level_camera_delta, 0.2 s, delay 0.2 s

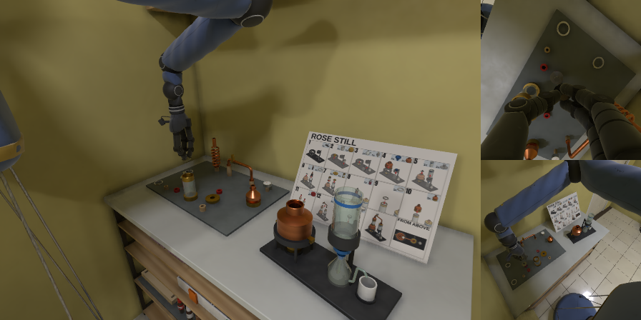R -254 369 988, 2 100 5, 23 -6 97, 0, tips 0 -11 177, 15 8 178, -15 9 178. Base. Camera 535, -2 38 92, 100 5 0

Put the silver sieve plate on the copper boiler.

R565486447499500500501t500503499i500498499m500498499 B500500500
